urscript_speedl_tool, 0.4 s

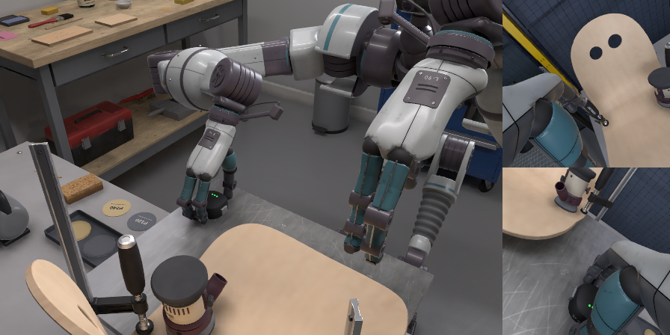R -82 593 758, 0 100 0, -58 0 -82, 71, tips 21 11 153, 30 103 155, 6 103 154. L 154 333 416, 0 100 0, 58 0 81, 119, tips 21 14 152, 30 -130 154, 6 -130 154. Camera 794, 0 55 83, 100 1 0

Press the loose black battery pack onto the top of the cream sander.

speedl(in_tool([0.000, 0.000, 0.000, 0.00, 0.00, 0.00]), a=5) # right
rq_move(131) # right
set_thumb([0.000, 0.012, 0.000]) # right
set_index([0.000, -0.015, 0.000]) # right
set_middle([0.000, -0.016, 0.000]) # right
speedl(in_tool([0.000, 0.000, 0.000, 0.00, 0.00, 0.00]), a=5) # left
rq_move(0) # left
set_thumb([0.000, 0.000, 0.000]) # left
set_index([0.000, 0.000, 0.000]) # left
set_middle([0.000, 0.000, 0.000]) # left
